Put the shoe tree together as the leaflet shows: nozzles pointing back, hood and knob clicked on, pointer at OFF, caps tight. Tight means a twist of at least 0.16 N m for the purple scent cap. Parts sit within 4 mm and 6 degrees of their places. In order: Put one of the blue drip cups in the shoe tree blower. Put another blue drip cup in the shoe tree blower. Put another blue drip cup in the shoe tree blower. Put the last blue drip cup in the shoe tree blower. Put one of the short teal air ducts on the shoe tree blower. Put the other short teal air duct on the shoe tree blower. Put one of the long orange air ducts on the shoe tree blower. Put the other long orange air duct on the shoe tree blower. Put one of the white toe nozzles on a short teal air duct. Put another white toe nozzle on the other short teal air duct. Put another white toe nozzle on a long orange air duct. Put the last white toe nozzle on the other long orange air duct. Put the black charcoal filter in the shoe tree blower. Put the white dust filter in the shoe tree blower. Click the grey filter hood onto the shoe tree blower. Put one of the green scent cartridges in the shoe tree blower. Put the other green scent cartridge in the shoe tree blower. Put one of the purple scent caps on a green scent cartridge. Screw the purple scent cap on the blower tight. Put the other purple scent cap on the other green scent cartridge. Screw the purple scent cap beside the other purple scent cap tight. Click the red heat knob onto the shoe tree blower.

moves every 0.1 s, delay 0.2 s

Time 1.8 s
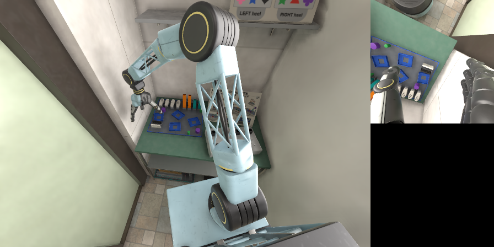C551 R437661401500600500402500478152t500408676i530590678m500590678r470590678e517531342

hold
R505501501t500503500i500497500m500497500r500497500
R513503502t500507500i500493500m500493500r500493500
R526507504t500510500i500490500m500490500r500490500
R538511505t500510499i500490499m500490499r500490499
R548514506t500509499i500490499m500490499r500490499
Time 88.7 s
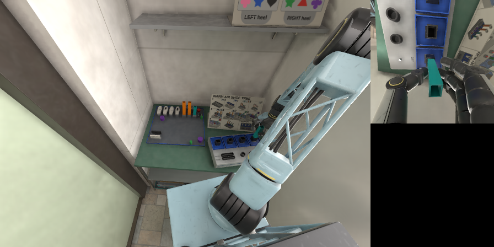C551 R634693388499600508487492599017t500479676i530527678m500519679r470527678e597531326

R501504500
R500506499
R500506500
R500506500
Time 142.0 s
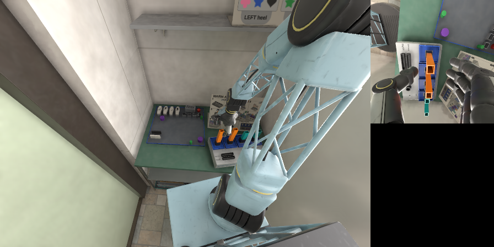C551 R561668381498600509486491599076t500450676i530553678m500549678r470553678e556509304

R460520548498503500500t500487500i500511500m500511500r500511500
R459527548499503501500t500489500i500510500m500510500r500510500
R459527547500503500500i500505500r500505500
R458528547500503500500r500501499
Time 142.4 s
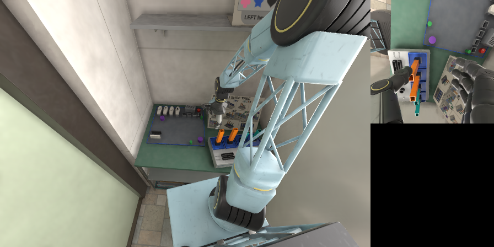C551 R546670398499600506490494599105t500435676i530567679m500563679r470567679e554515321

R458528548500503500500i500499499m500501499r500499499
R460527548500503500500i500498500r500498500
R461526548500503500500i500498500
R461526550500503500500i500499500e481536544
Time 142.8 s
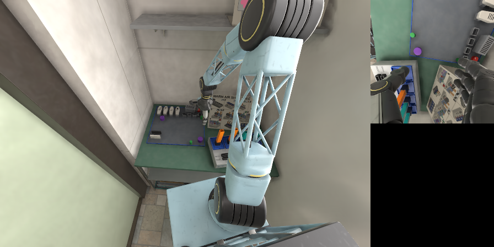C551 R529681418499600505494495600114t500430676i530569678m500568678r470570678e547527342

R459527552501503500500r500499500
R458526552501503500500
R457525550500503500500
R458526549500503500500
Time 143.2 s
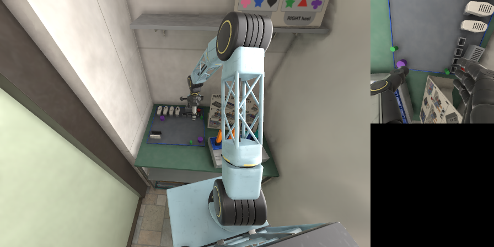C551 R514691438500600503498497600114t500430676i530568678m500568678r470568678e537543359

R461528549500504500500
R461528548501503501500
R462528546501503501500
R466531542
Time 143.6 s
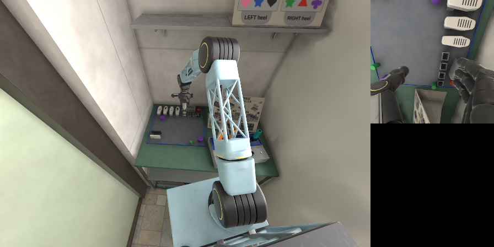C551 R499700455500600501503499600114t500430676i530568678m500568678r470568678e529557370

R473532533501501500500
R485531518
R495524506
R501513501
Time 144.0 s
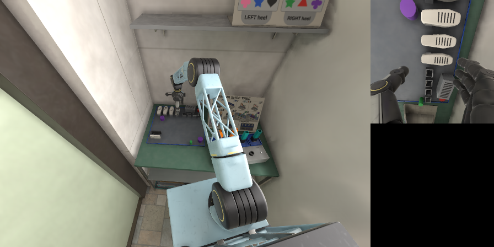C551 R485714473500600501506499600114t500430676i530568678m500568678r470568678e519583382

hold
R500500500
hold
hold
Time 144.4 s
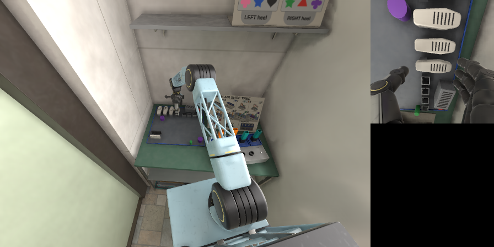C551 R484719473500600502506498600114t500430676i530568678m500568678r470568678e518585383

R500505503
R499510505
R499514505
R499514503
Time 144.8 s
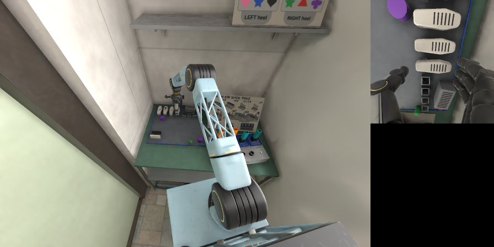C551 R484720474500600502506498600114t500430676i530568678m500568678r470568678e518587384

R500513500
R500511499
R500508500
hold
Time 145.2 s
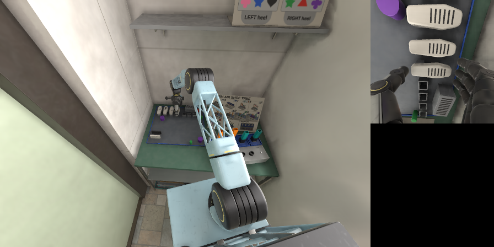C551 R484725475500600502506498600114t500430676i530568678m500568678r470568678e518591385

R500500500
hold
hold
Rt500507500m500489501
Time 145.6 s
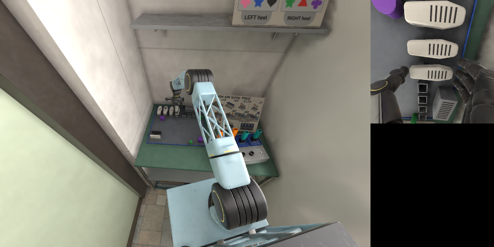C551 R484727475500600502506498600114t500430676i530568678m500568678r470568678e517591385

hold
Rm500491500
hold
Rt500506499m500495499
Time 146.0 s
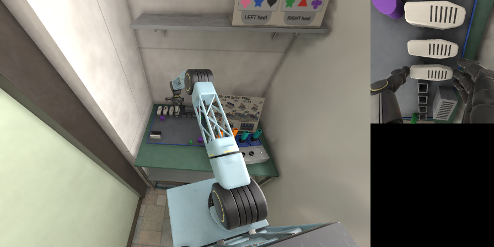C551 R484727475500600502506498600101t500435676i530568678m500559678r470568678e517591385

Rm500494499
Rt500507499m500492499
Rt500508499m500489500
Rt500510499m500488500
Rt500511500m500488501
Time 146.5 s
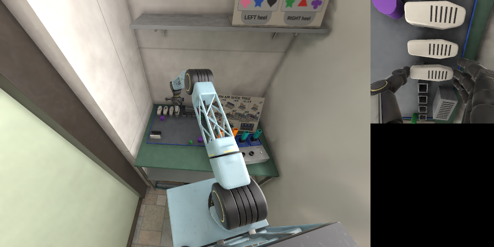C551 R484727475500600502506498600098t500437675i530568678m500559677r470568678e517591385

hold
hold
R500489500
R501477499
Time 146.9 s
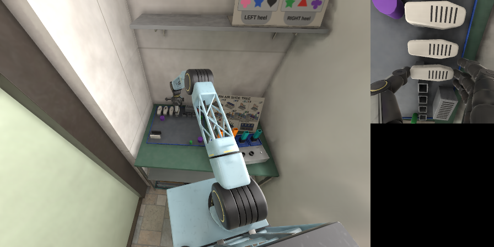C551 R484727475500600502506498600098t500438675i530568678m500560678r470568678e517591385

R507462494e511470492
R517456486t500498502m500494500e518458488
R534460475m500491499e525449483
R546469465499499500500m500490500
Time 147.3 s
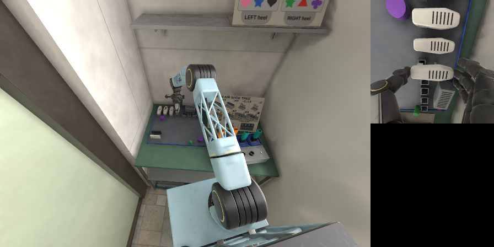C551 R487714472500600502506498600099t500438675i530568678m500560678r470568678e521580381

R551476459499498500500t500503502m500489500
R549476459499498500500t500508501m500490500
R548476458499498500500t500512500
R548476458498498500500
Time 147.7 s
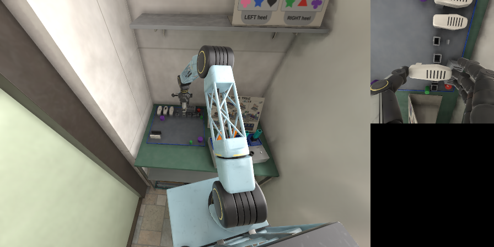C551 R505703458500600503503497600098t500433677i530568678m500555678r470568678e533559372

R551476459498498500500t500504499m500501500
R553476460499497500500t500504498
R555476461t500503498m500498501
R555476462499498500500t500504498m500494501
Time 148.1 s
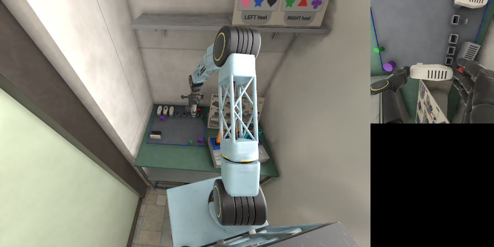C551 R525693441499600503500497600100t500436676i530568678m500559678r470568678e545542359

R555478464499498500500t500506499m500491501
R556479466499498500500t500507500m500488500
R559481469499498500500
R563483472498498499500
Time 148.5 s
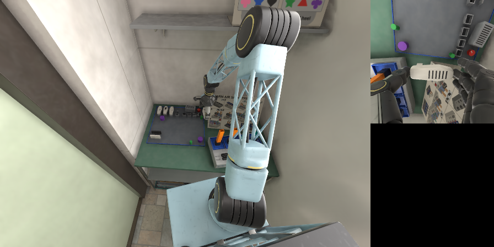C551 R544685428499600503497497600099t500437674i530568678m500559679r470568678e554533349

R564485473499497499500
R563485474499498500500t500500503m500496499e530488474
R563485477499498500500t500502504m500494499e530491475
R564486480499498500500t500504504m500493499
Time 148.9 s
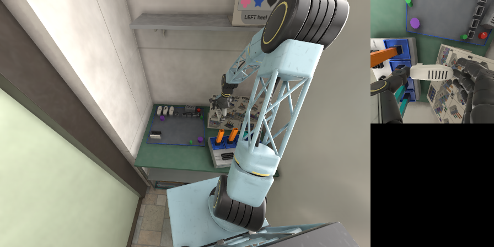C551 R572678415499600503494497600099t500436675i530568678m500559678r470568678e569524334

R564489482499498500500t500508503m500492500
R565489482500498500500t500511501m500491500
R565489481500498500500t500508499m500490501
R564488480500498500500
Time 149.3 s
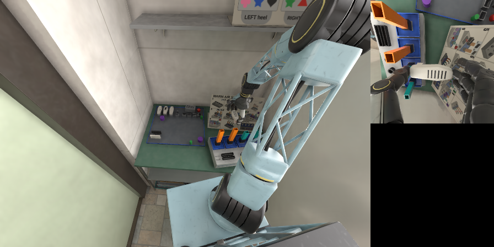C551 R598673407499600502490498600098t500437678i530568678m500558678r470568678e580522325

R563489480
R563494483500499499500
R552510486
R537526491
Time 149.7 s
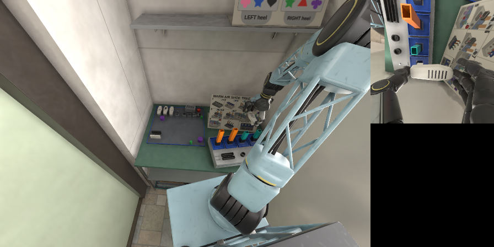C551 R624669399498600503488497599098t500437677i530568678m500559678r470568678e589523319

R518531495
R506526498
R499514499500499499500
hold
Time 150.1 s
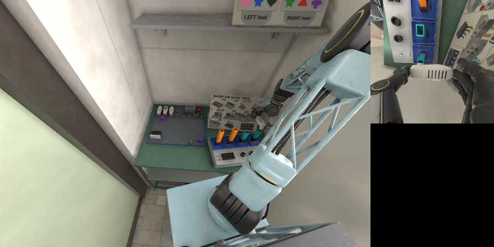C551 R634678396498600502488498599098t500437677i530568678m500558678r470568678e596527321

hold
hold
R500500501
hold
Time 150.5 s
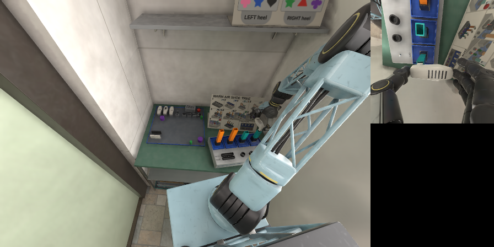C551 R634680396499600502487498599098t500437677i530568678m500558678r470568678e597529323

R500500500
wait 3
R499501499
R499503499
R499505499
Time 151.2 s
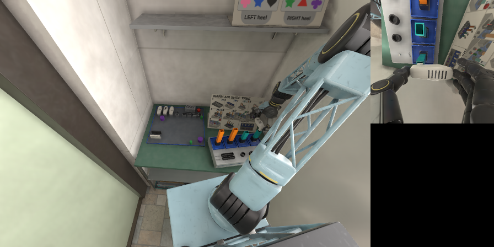C551 R634681396499600502487498599098t500437677i530568678m500558678r470568678e597529323

R500506499
R500507499
R500507499
R500507500
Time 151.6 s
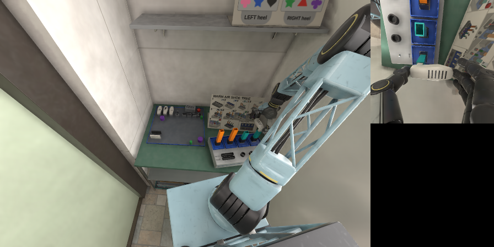C551 R633683396499600502487498599098t500437677i530568678m500558678r470568678e598530324

R500506500
R500506500
R500506500
R500506500
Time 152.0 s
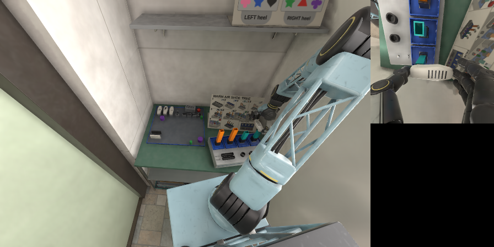C551 R633686396499600502487498599098t500437677i530568678m500558678r470568678e599531325

R500506500
R500505499
hold
hold
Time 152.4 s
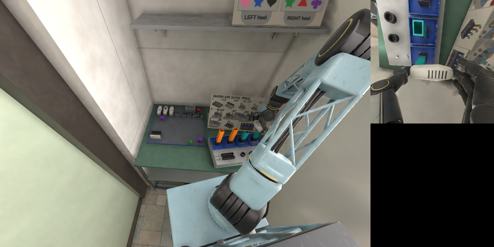C551 R634688396499600502487498599098t500437677i530568678m500559678r470568678e599532326

hold
R499500500t500500499m500498500
Rt500500499m500499500e503500498
R499499500t500500501m500500501
Rt500500501i500501500m500501500r500501500
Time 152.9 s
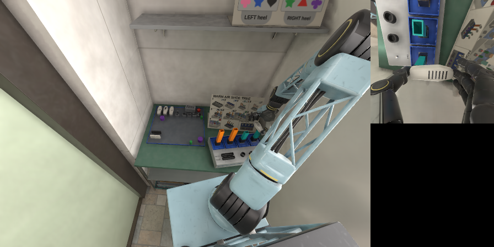C551 R633688396499600502487498599100t500436676i530568678m500559678r470568678e600532326

Ri500502500r500502500
Rt500499500m500501500
R500500500t500498500i500503500m500502500r500503500
R500495500i500501500r500501500
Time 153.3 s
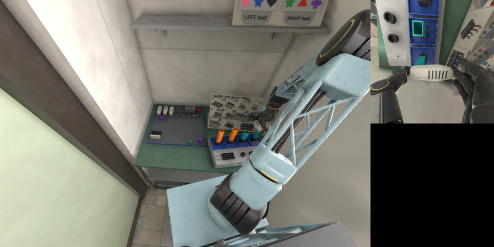C551 R633688396499600502487498599102t500435677i530569678m500561678r470569678e600532326

R499485500t500498500
R494473503t500497500i500498500m500504500r500498500
R485464508500501500500t500497499m500506500
R470468516t500497499i500498500r500498500
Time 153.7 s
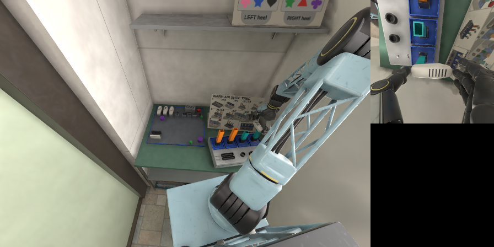C551 R632683396499600502487498599106t500433677i530570678m500563679r470570678e597529323

R454481523
R443494526499501500500
R439499527500502500500t500499500
R439498527500502500500
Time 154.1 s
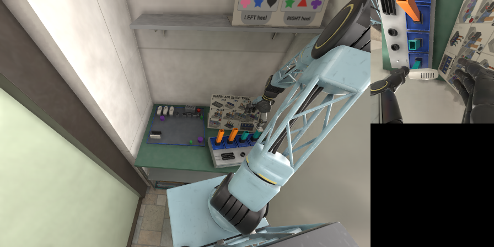C551 R616674405499600502488498599114t500431676i530569678m500568679r470568678e587525324

R440495529500502500500
R441495532500502500500
R441497532500502501500
R442500530500502501500e481507519
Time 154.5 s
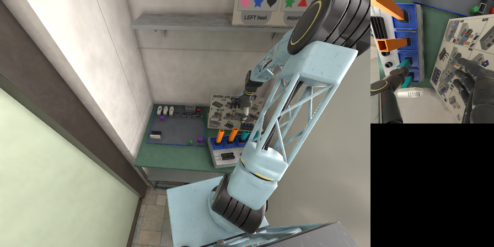C551 R595672415500600502491498600114t500430676i530569678m500568679r470568678e579525329

R442501530500502500500
R442503529500502500500
R440504526500502500500
R440507524
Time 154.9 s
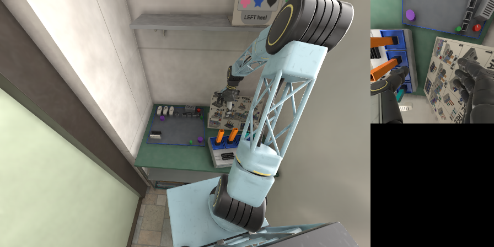C551 R568673429500600501495499600115t500430676i530569678m500568679r470568678e567528340

R441510525501502501500
R441513527501502501500
R442515528501502500500
R442516528500502500500
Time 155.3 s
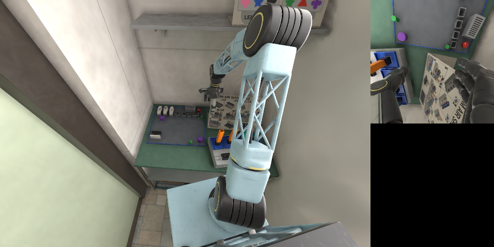C551 R545676439499600501498499600115t500430676i530569678m500568679r470568678e556534349

R442519528500502500500
R442521528501502500500
R441524528501502500500e470531527
R440525528501502500500
